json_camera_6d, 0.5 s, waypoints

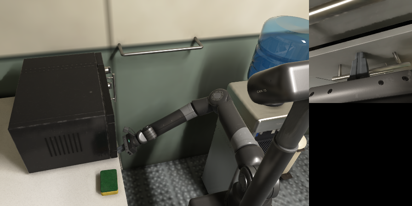R -216 269 1398, -86 50 14, -25 -64 73, 0. Camera 1824, 4 -76 -65
{"arm": {"position": [-0.216, 0.269, 1.398], "rotation": [-0.455, -0.589, -0.668, -0.249, -0.636, 0.731], "gripper": 0.000}}

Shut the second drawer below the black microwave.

{"arm": {"position": [-0.235, 0.272, 1.394], "rotation": [-0.455, -0.589, -0.668, -0.248, -0.637, 0.730], "gripper": 0.000}}
